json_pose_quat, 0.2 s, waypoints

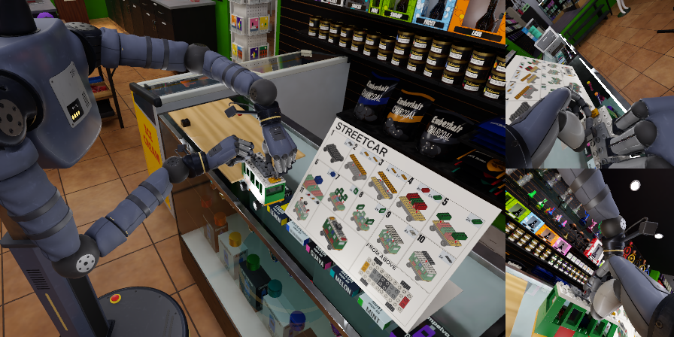R 532 85 132, 83 24 -50, 48 14 87, 0, tips 21 44 80, 18 47 124, 6 43 74, -10 40 66, -22 39 60. L 588 8 118, 0 0 -100, -39 92 0, 0, tips 18 -37 106, 19 -55 107, 7 -43 74, -10 -40 66, -21 -39 59. Base. Camera 511 -748 674, 2 82 -58, 100 -3 0
{"right": {"position": [0.532, 0.085, 0.132], "rotation": [0.302, 0.522, 0.691, 0.399], "gripper": 0.000, "thumb": [0.021, 0.044, 0.080], "index": [0.018, 0.047, 0.124], "middle": [0.006, 0.043, 0.074], "ring": [-0.010, 0.040, 0.066], "little": [-0.022, 0.039, 0.060]}, "left": {"position": [0.588, 0.008, 0.118], "rotation": [0.002, 0.202, -0.979, 0.001], "gripper": 0.000, "thumb": [0.018, -0.037, 0.106], "index": [0.019, -0.055, 0.107], "middle": [0.007, -0.043, 0.074], "ring": [-0.010, -0.040, 0.066], "little": [-0.021, -0.039, 0.059]}, "base": [0.000, 0.000, 0.000]}

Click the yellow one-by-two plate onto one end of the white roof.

{"right": {"position": [0.542, 0.090, 0.127], "rotation": [0.303, 0.523, 0.690, 0.398], "thumb": [0.021, 0.045, 0.080], "index": [0.017, 0.046, 0.124]}, "left": {"position": [0.587, 0.007, 0.118], "thumb": [0.018, -0.037, 0.107], "index": [0.019, -0.057, 0.108], "middle": [0.006, -0.043, 0.075], "ring": [-0.010, -0.040, 0.067], "little": [-0.021, -0.039, 0.060]}}
